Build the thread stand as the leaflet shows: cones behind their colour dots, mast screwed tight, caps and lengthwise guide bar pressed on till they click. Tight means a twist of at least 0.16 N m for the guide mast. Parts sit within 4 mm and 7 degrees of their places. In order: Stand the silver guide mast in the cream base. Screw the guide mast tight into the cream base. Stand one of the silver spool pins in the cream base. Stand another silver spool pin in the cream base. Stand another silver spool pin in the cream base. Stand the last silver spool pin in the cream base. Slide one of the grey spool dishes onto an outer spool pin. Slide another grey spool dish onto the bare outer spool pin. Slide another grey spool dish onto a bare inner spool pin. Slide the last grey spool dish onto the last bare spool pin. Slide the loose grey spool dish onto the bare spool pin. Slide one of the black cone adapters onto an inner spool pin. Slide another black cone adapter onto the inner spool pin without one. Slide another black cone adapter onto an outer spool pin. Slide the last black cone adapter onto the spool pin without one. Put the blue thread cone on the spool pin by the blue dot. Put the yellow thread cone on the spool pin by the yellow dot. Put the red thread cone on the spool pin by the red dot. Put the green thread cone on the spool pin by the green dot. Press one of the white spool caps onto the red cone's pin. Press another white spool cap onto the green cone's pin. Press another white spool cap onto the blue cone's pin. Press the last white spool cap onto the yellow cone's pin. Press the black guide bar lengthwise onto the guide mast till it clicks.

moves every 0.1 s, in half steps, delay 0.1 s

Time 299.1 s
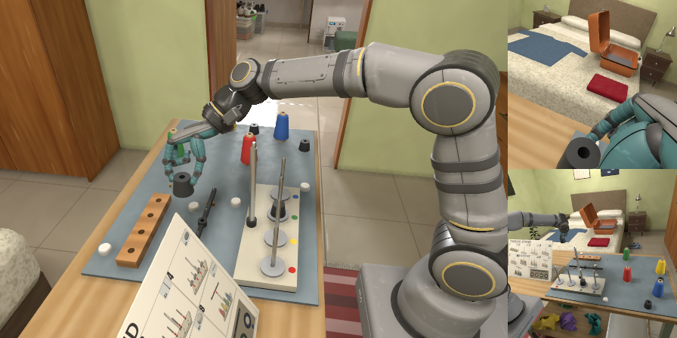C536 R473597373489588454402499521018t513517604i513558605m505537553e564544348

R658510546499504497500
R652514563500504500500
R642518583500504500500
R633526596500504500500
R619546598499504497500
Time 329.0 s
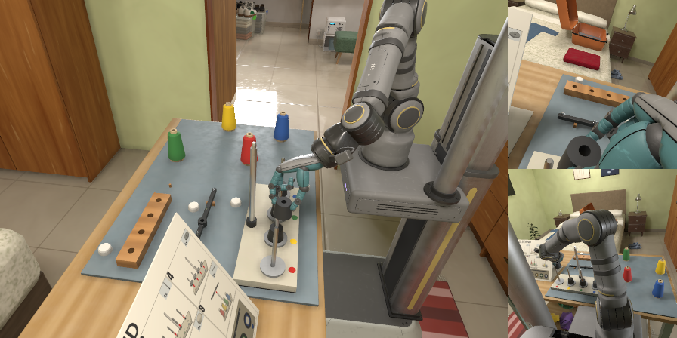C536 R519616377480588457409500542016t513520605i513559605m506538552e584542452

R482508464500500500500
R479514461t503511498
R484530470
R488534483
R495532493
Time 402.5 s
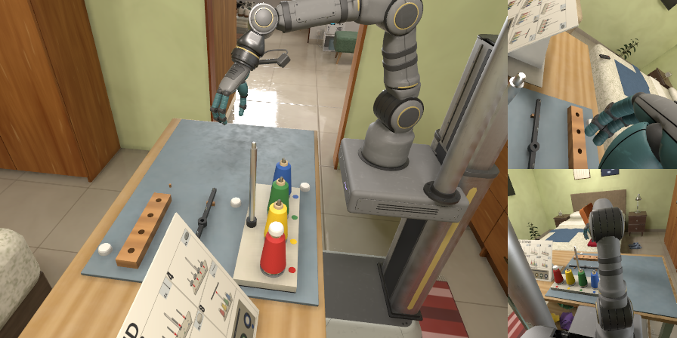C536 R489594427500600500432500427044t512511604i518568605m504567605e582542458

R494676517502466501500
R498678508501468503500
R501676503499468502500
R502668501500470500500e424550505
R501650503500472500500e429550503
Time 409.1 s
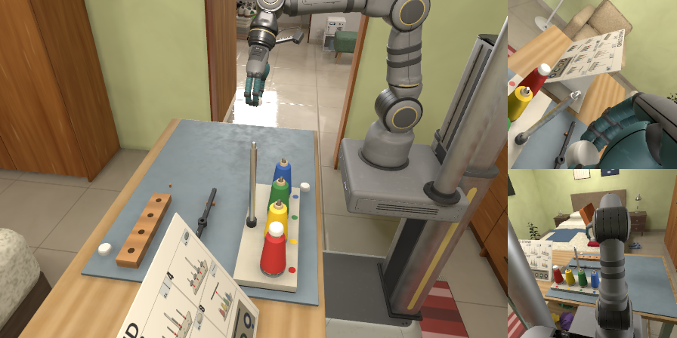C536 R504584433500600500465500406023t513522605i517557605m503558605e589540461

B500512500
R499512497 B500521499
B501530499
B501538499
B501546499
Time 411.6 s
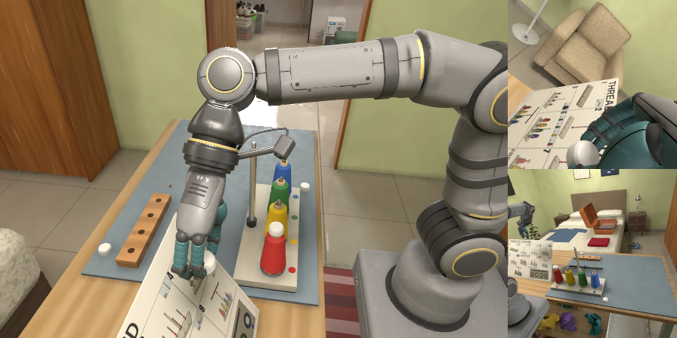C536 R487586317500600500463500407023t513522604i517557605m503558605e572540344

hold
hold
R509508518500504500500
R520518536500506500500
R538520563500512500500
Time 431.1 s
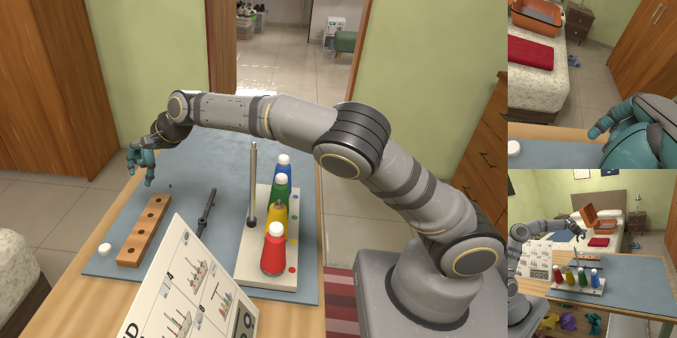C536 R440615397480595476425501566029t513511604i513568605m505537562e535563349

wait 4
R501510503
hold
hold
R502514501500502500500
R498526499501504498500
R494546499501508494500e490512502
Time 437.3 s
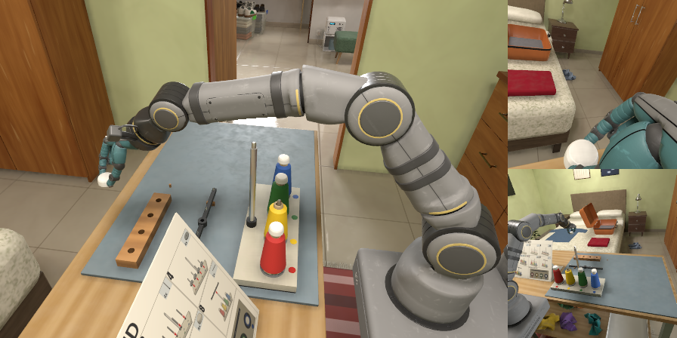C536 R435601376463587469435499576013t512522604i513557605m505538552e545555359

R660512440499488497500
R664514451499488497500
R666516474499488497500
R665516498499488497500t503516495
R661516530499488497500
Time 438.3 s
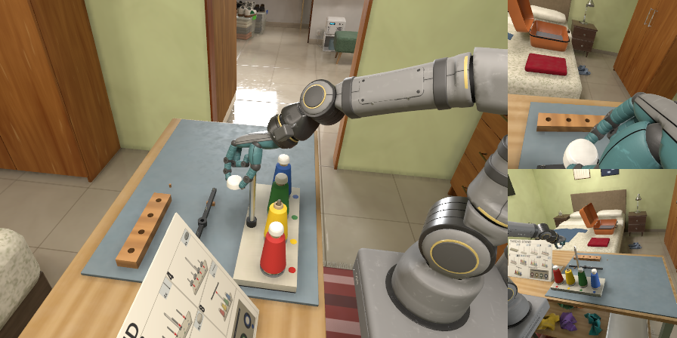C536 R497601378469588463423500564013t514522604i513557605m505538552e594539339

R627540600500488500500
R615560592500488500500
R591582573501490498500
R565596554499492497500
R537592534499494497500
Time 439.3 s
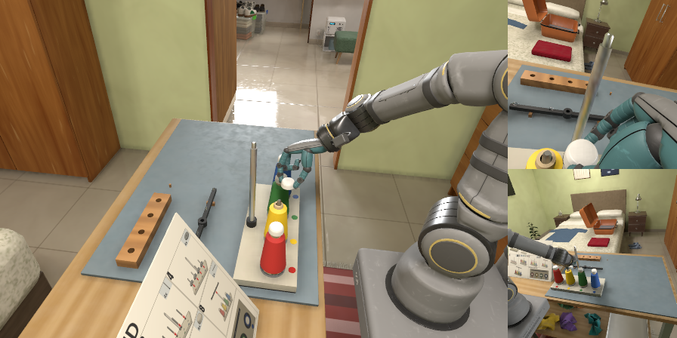C536 R524619399474588460416500555013t513522604i513557605m505538552e590538347

hold
hold
hold
hold
R496512500
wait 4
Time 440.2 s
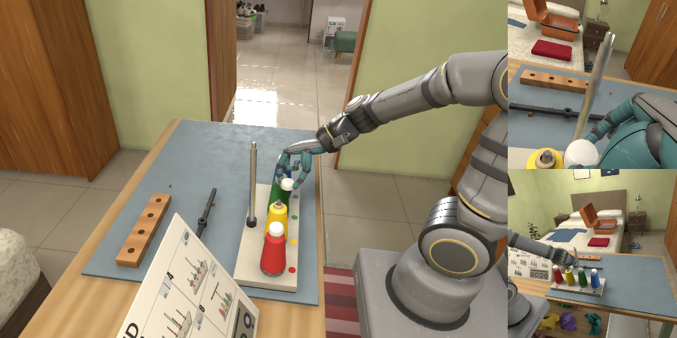C536 R523619399474588460416500555013t513522604i513557605m505538552e589538347

R492514489
R485516480
R478518467
R475522464
R478526467
R483530476
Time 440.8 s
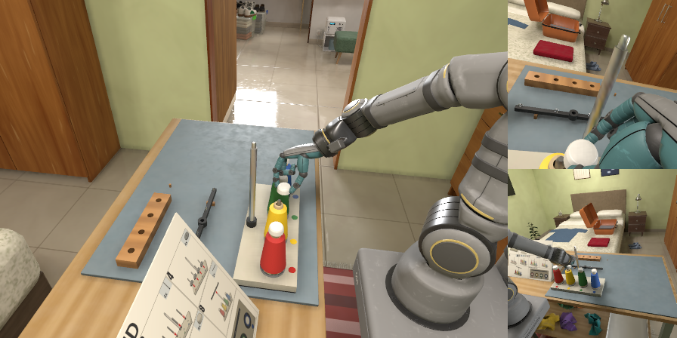C536 R521620395474588460416500555013t513522604i513557605m505538552e591538346

R488530488
R494532495
R496532498
R497532501
R499530502
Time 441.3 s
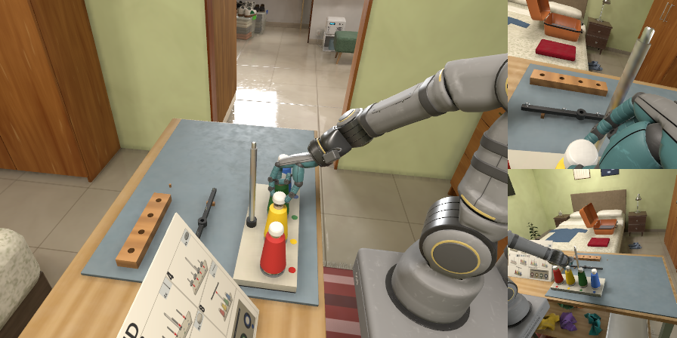C536 R518624391474588460416500555013t513522604i513557605m505538552e589538347

R499528502
R500524500
hold
hold
hold
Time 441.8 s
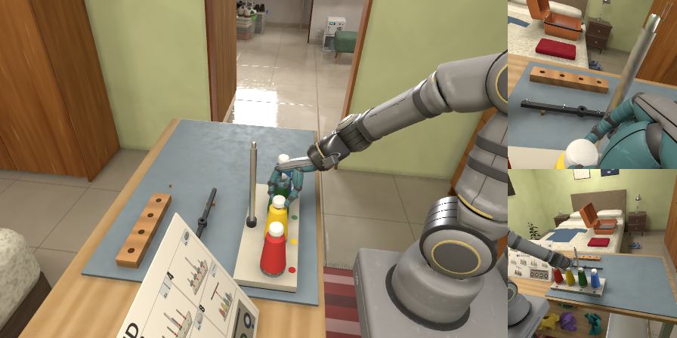C536 R518626392474588460416500555013t513522604i513557605m505538552e588538348

hold
Rt501508498i501492498
R498514499t499500500i500499500
Rt500499500i500501500
Rt500498500i500502500
Rt500498500i500502500
Rt500498500i500502500
Rt500493500i500507500m500499504
R499510502t499494500i499506500m500500505
Ri499504500m500500505
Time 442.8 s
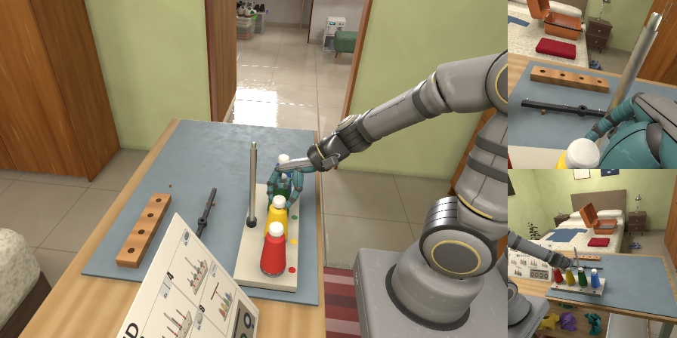C536 R518626391474588460416500555020t513517605i513562605m505537553e588538348

Rm500500505
Rm500500504
R497508501m500499504
R499500502
R500492500
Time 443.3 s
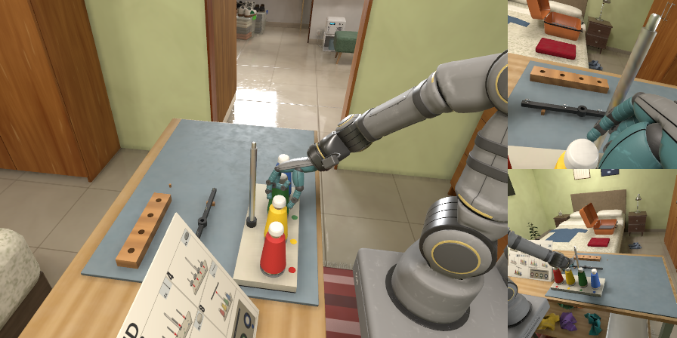C536 R518626391474588460416500555026t513513605i513566605m505537561e588538348

R500490500m500500501
R498492499
hold
hold
hold
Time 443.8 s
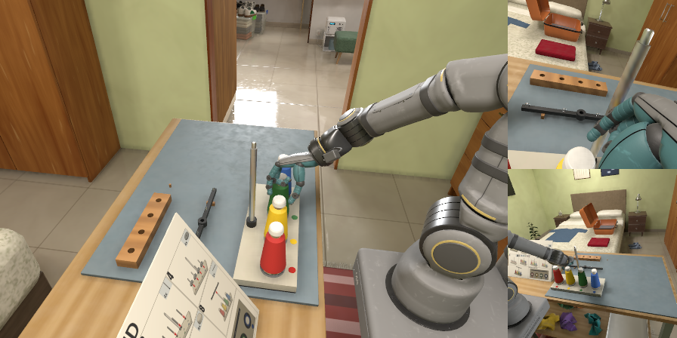C536 R518623391474588460416500555026t512512605i513566605m505536562e590538346

R499510502
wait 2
Ri500501500
Rt500496501i501506501m500500507
Rt500488501i502514501m499508525
Rt500481499i504517500m498531539
Rt500481498i504515499m498551535
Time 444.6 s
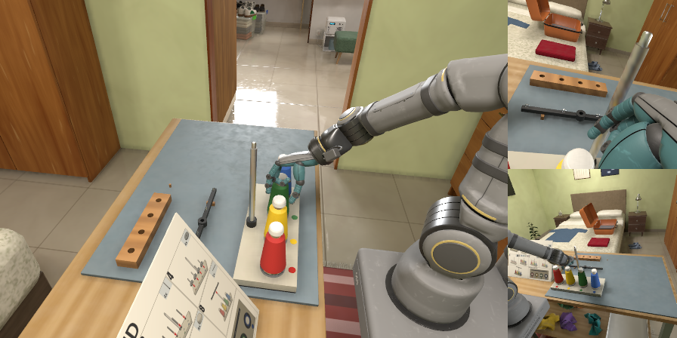C536 R518622391474588460416500555033t512508605i513572606m505536571e590538346

Ri503511498m499546519
Rm500526504
Ri501503499m500511499
hold
Rt500503501i500499500m500499500
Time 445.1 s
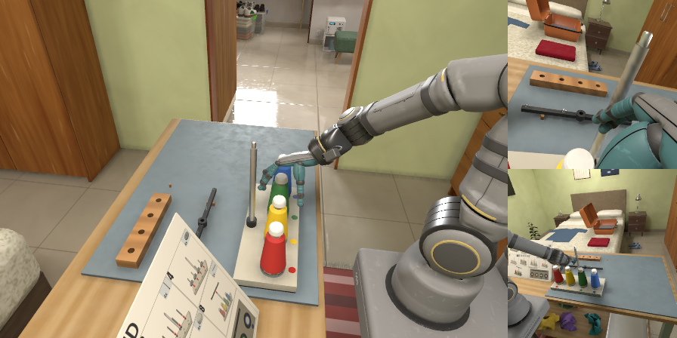C536 R518622391474588460416500555081t512490603i517589604m503587605e590538346

R499502502t500510501i500494501m500492500
R499484502497496501500t500511501i500489501m500488500
R497456501497492501500t500512500i500490500m500488500
R497428501497488501500t500511500m500488500
R489400499497484501500t500511500i500493499m500488500e519504474
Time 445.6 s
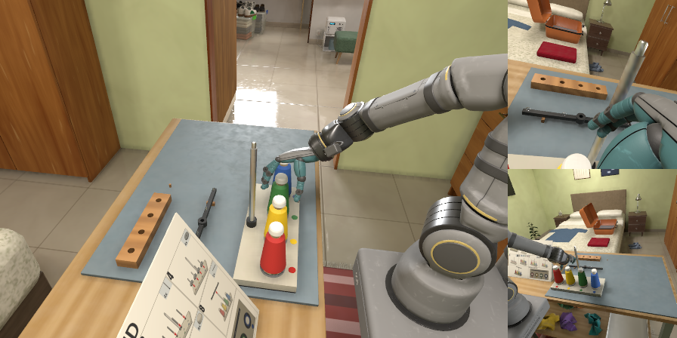C536 R518618391474587459415500553064t512501605i517577606m503578605e592538345

R479376498497480501500t500506500i500491500m500490500
R447378494497476501500t500505500i500490500m500495500
R410396488497474501500t500504500i500496500m500497500
R374430490496474500500i500497500
R347466499495474502500t501504500i500498500m500497500
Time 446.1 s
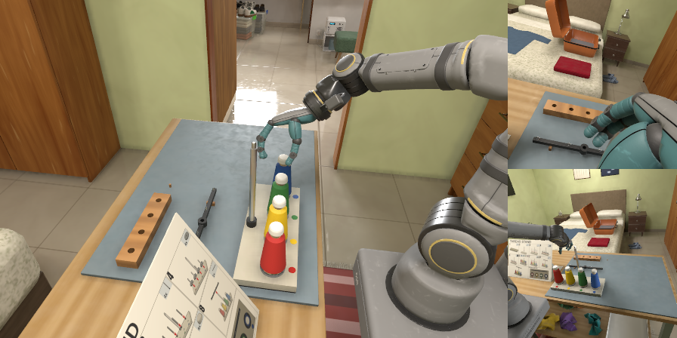C536 R512595391479587455409500542042t512511605i517566606m503566605e592539343

R339492524495474502500t500501500i500498500m500499500
R345508558496474505500t500504499i500496499m500498499
R360530586496474503500t500500499i501500500m500501500
R381558602496474503500t500499500i500501500
R409598596496476503500i500502500
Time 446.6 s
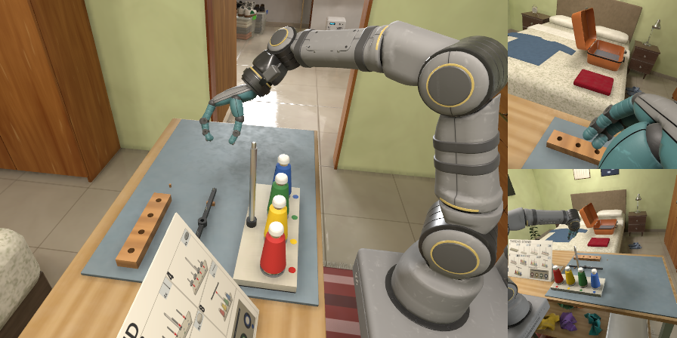C536 R483589397488585449403501525035t513516604i517563605m503563605e567543359

R437638574496476505500t500499501
R464666547496476505500
R481680524496476503500
R492684512496476503500
R496680505496476503500
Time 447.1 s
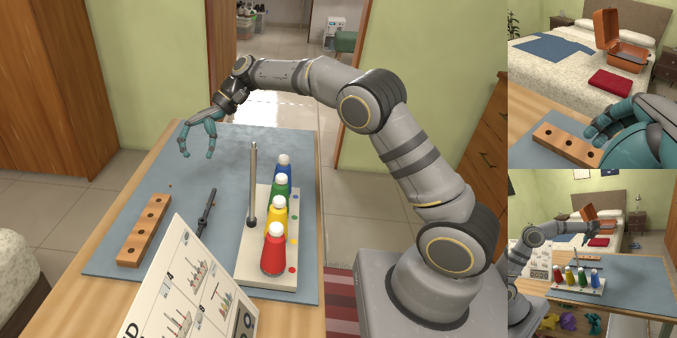C536 R471612410497584446400501507038t513514605i517565605m503565605e549562378

R499668502497478501500
R499648502497480501500
R500622500498484499500
R500596500498488499500
R500566500
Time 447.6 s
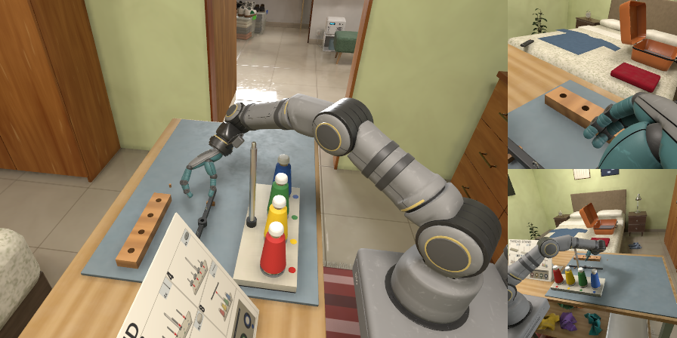C536 R470641411505582444400500492038t513514605i517565605m503565605e543579386

R500542500
hold
hold
hold
R499512497
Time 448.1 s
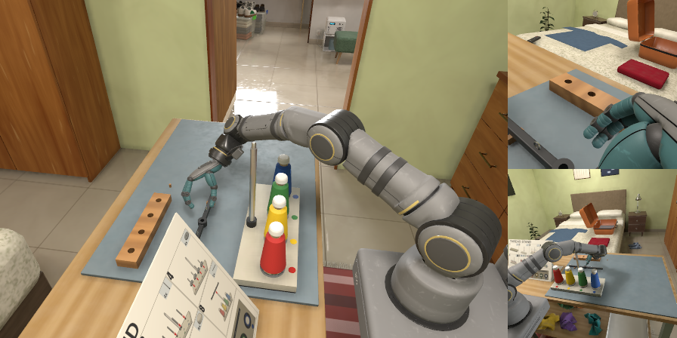C536 R471648411506582443401500489038t513514605i517565605m503565605e542584388

R500522491
R502534481
R503550475501500503500
R504558473t500504500i500498500m500497500
R503560479t500506500i500495500m500495500
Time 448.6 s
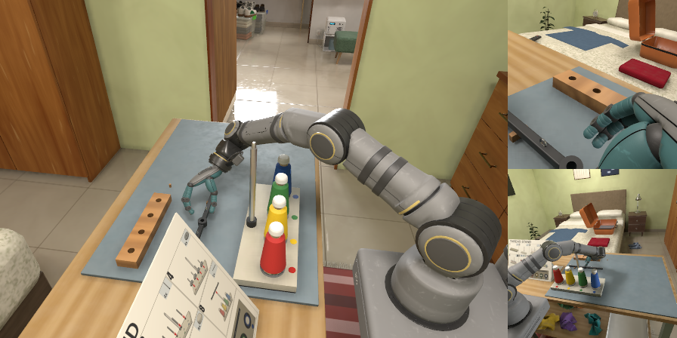C536 R471652408506582444401500489038t513514605i517565605m503565605e541584387

R502552487t500506500m500495500
R500538496t500506500i500495500m500495500
Rt500505500i500496500m500495500
R500518500t500505500i500496500m500495500
Rt500505499i500496500m500495500
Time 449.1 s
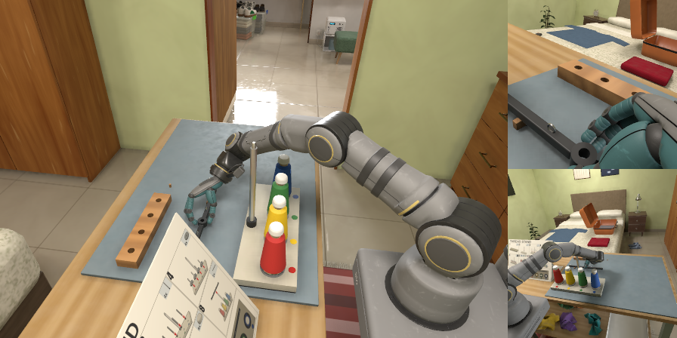C536 R471658406506582444401499489023t513522605i517558605m503557605e541585387

Rt500506499i500495500m500495500
Rt500501500i500495500m500500499
Rt500504499i500498499m500499499
Rt501511497i500495498m500497498
Rt501516495i500493497m500495499
Rt501512496i500494498m500496499
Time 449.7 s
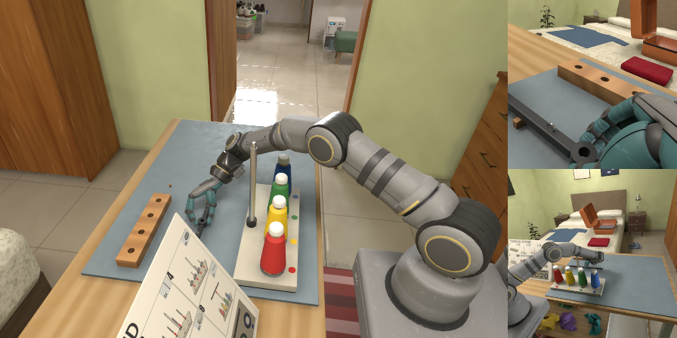C536 R471658406506582444401499489018t513524605i518555605m503555605e541585387

Rt501511497i500493498
hold
hold
hold
hold
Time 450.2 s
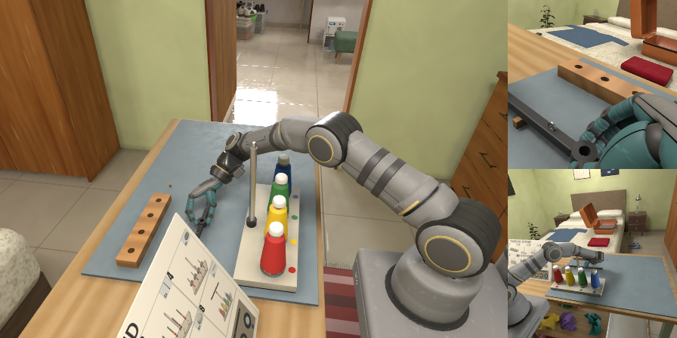C536 R471658406506583444401499489017t513525604i518555605m503555605e541585387

R503510499
hold
hold
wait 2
R500494500
R500474500
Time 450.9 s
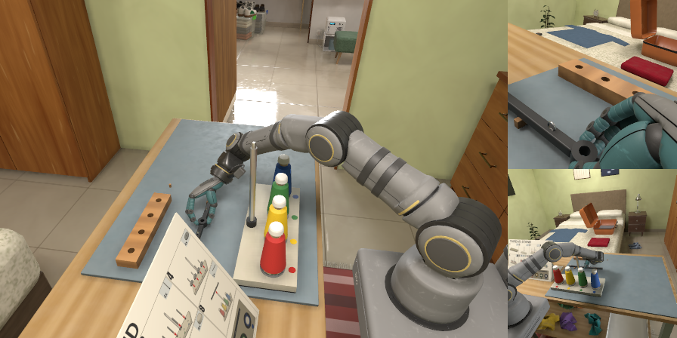C536 R471658406506583444401499489017t513525604i518555605m503555605e541585387

R504444502
R508418502
R521392503
R533372505500498500500e529418472
R549360508t501511497i499492498m501495499
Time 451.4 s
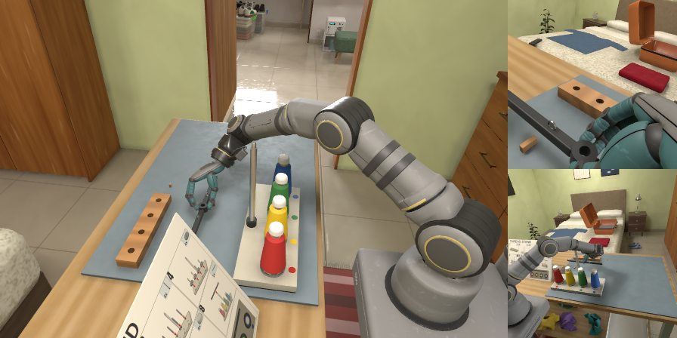C536 R473642406505583444401499489017t513525604i518555605m503555605e543576385

R562356510t501513496m501495498
R576360513t501515495i499490497m501494498
R586364515t501516495
R590370515
R590378517
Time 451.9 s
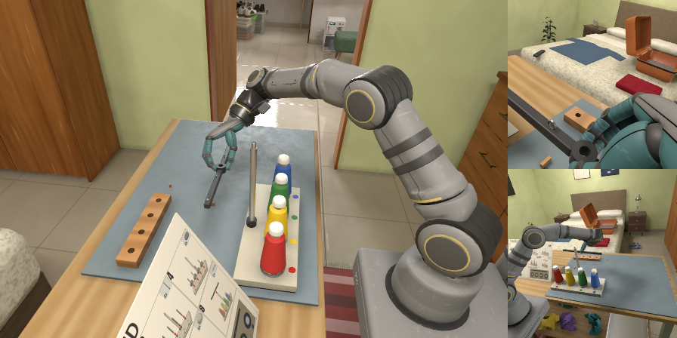C536 R486613408505583444401499489017t513525604i518555605m504554605e553560379

R580392514
R570410512
R552434508
R539458508
R522480504
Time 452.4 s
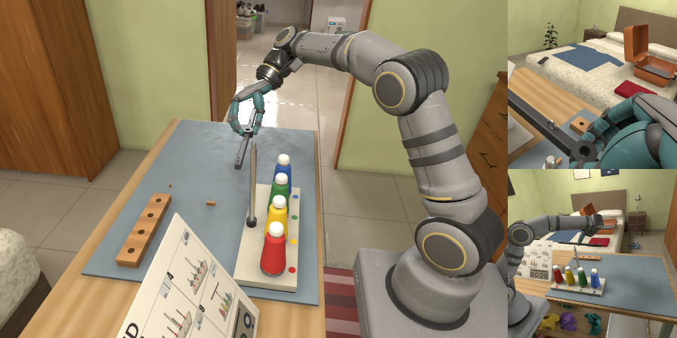C536 R500592411505583444401499489017t513525604i518555605m504554605e562551375

hold
hold
hold
hold
R500514482503500499500
R501518465506500501500
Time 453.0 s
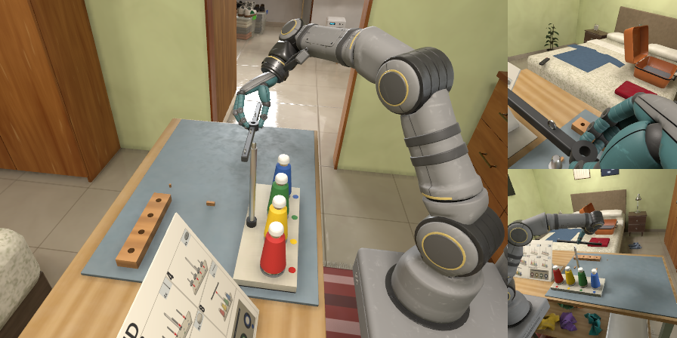C536 R503589411506583444401499489017t513525604i518555605m504554605e563551375

R503524457508502502500
R503530462508502502500
R502532474
R500532487
R498530495
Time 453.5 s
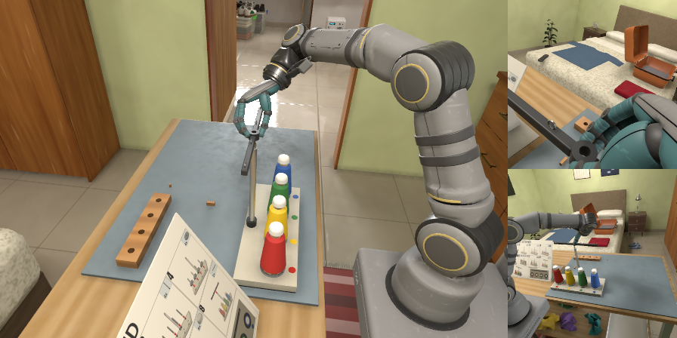C536 R503592405505585447401499490017t513525604i518555605m504554605e567546369

R498530499
R500528500
R500528500
R499528502
R499528502
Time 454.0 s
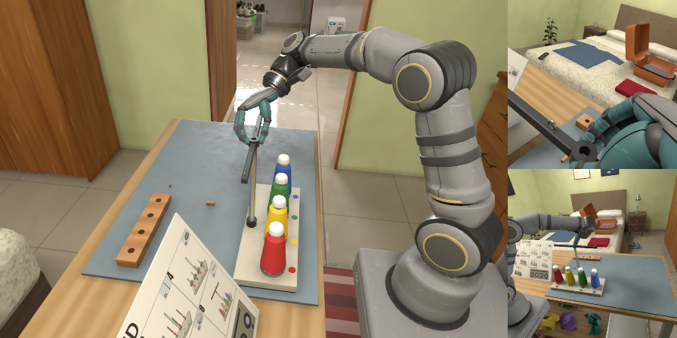C536 R503595404505585448401499489017t513525604i518555605m504554605e567546368

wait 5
R498514499t501508498i500495499m500497499
R498512499t499500500i500499500m500499500
Rt500499500i500501500m500501500
Rt500499500i500502500m500502500
Rt500499500i500503500m500503500
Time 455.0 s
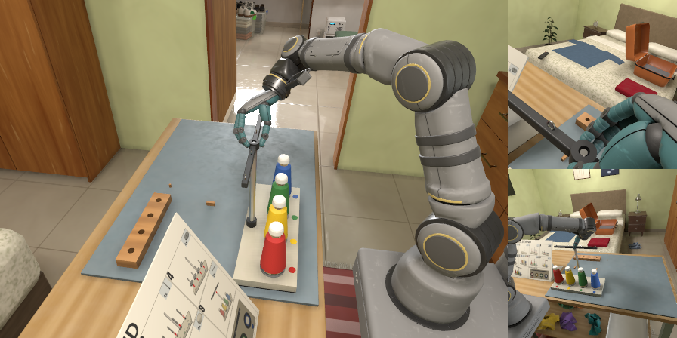C536 R503597404505585448401499489020t513523605i518556605m504555605e566546368

Rt500498500i500503500m500503500
Rt500491500i500507500m500507500
Ri500505500
Rt500494500i500504500
hold
R499502502m499501500
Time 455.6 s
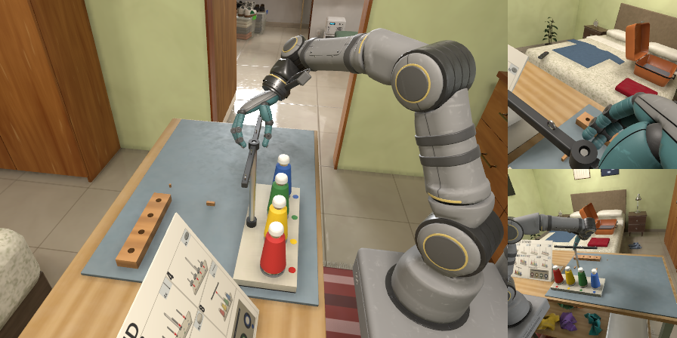C536 R503597404505585448401499489035t513515605i518563605m504562605e566546368

R499488502
R507470495
R520454485
R541444471
R559440457
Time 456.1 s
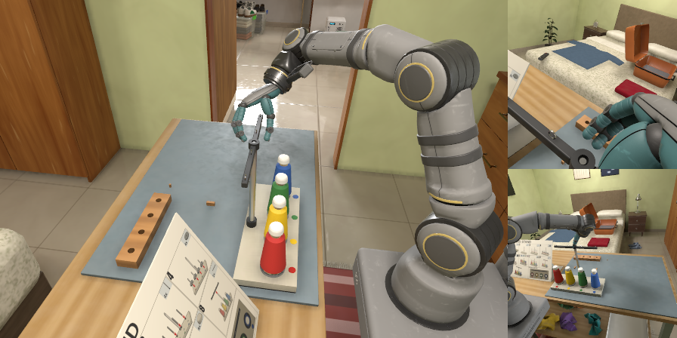C536 R504592404505585448401499489036t513515605i518563605m503563605e568545367

R568446451
R566454452
R555468460
R542480469
R527492482
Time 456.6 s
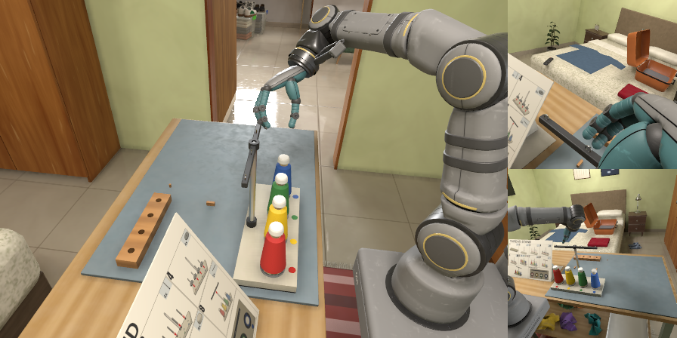C536 R516579395504585448401499490036t513515605i518563605m503563605e578540357

hold
hold
hold
hold
hold
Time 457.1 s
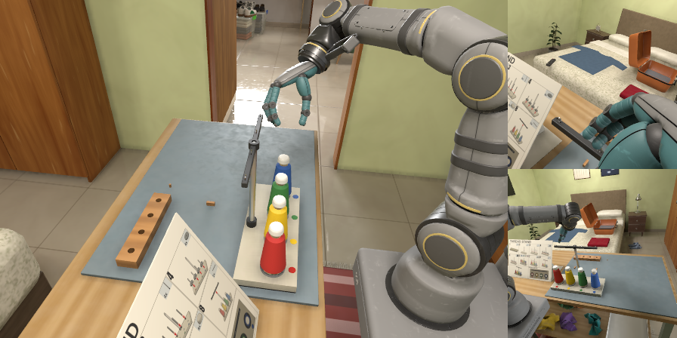C536 R519577393505585448401499490036t513515605i518563605m503563605e580539354

hold
hold
R497512501
hold
hold
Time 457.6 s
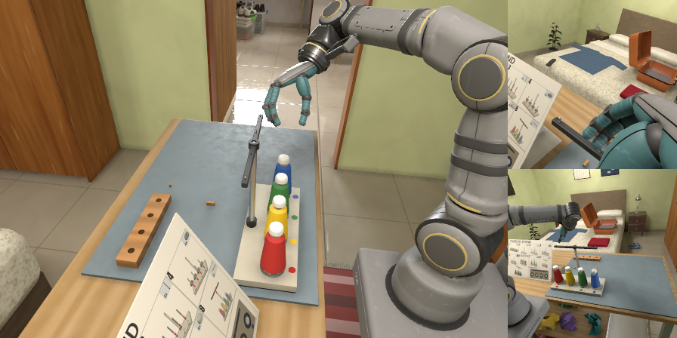C536 R519577393505585448401499489036t513515605i518563605m503563605e580539354

hold
hold
hold
hold
hold
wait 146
done
